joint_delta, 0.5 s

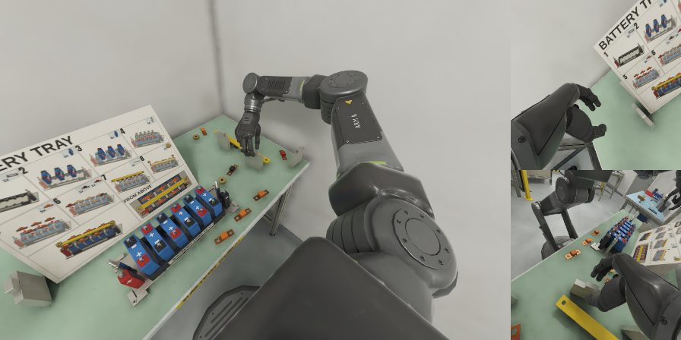R joints 105 53 -120 61 138 -98 -105, 444 -396 96, -20 -7 -98, -36 93 0, 33, tips 15 23 124, 24 71 125, 6 70 125, -10 40 66, -21 39 60. L joints 76 74 -52 118 72 -83 40, 456 340 216, 0 0 -100, -100 0 0, 36, tips 15 -21 124, 24 -72 125, 6 -72 126, -10 -40 66, -21 -39 59. Torso joints 262. Base. Head -42 45. Camera 85 -55 530, 48 -47 -74, -67 -74 5

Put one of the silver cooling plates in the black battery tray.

R493500502500498507499482t500509500i500492500m500490500r500500500l500499500 Lt500500500i500500501m500500500r500500500l501500500 B500500500 E501500
